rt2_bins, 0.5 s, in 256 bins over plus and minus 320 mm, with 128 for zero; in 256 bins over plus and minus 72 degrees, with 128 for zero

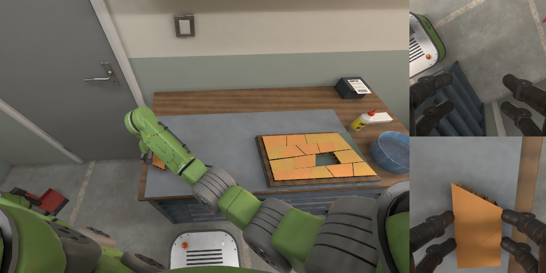R 455 183 45, 0 0 -100, -4 100 0, 51, tips 18 -33 147, 18 34 147, -18 35 147, -18 -34 147. L 228 526 118, 0 0 -100, 48 87 0, 56, tips 18 36 146, 18 -36 146, -18 -36 147, -18 37 147. Base. Head -3 56. Camera 103 0 721, 56 -3 -83, -5 -100 0

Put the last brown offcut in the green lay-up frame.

0 128 128 140 128 128 128 185 128 129 128 128 126 127 128 126 128 128 130 127 128 128 128 128 128 128 142 128 128 128 128 128 128 128 128 128 128 128 128 128 128 128 128 128
